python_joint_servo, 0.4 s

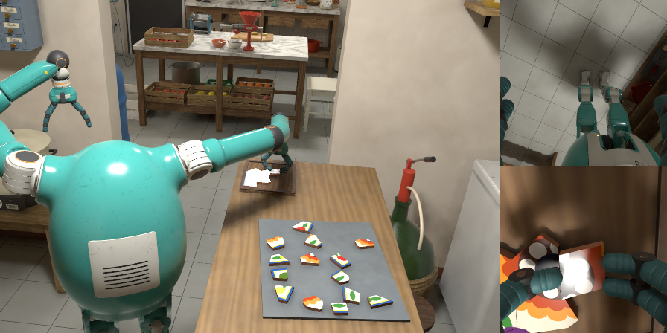R joints 46 86 -50 52 98 -80 98, 386 -686 36, -1 0 -100, -51 -86 1, 32, tips 0 -26 130, 12 23 131, -12 23 131. L joints 100 52 -50 96 -75 115 -19, 420 128 314, 0 0 -100, 0 -100 0, 126, tips 0 75 145, 12 -74 147, -12 -74 147. Torso joints 486. Base. Camera -1276 41 993, 83 -30 -46, -32 -95 4
right.servo_j([0.808, 1.499, -0.875, 0.914, 1.711, -1.402, 1.703])
right.gripper.move(0.032)
right.move_thumb(0.000, -0.026, 0.130)
right.move_index(0.012, 0.023, 0.131)
right.move_middle(-0.012, 0.023, 0.131)
left.servo_j([1.738, 0.900, -0.880, 1.676, -1.304, 2.000, -0.323])
left.gripper.move(0.126)
left.move_thumb(0.000, 0.075, 0.145)
left.move_index(0.012, -0.074, 0.147)
left.move_middle(-0.012, -0.074, 0.147)
torso.move(0.486)
base.move(0.000, 0.000, 0.000)

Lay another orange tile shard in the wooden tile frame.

right.servo_j([0.806, 1.480, -0.877, 0.900, 1.705, -1.395, 1.703])
right.gripper.move(0.017)
right.move_thumb(0.000, -0.017, 0.126)
right.move_index(0.012, 0.016, 0.128)
right.move_middle(-0.012, 0.015, 0.128)
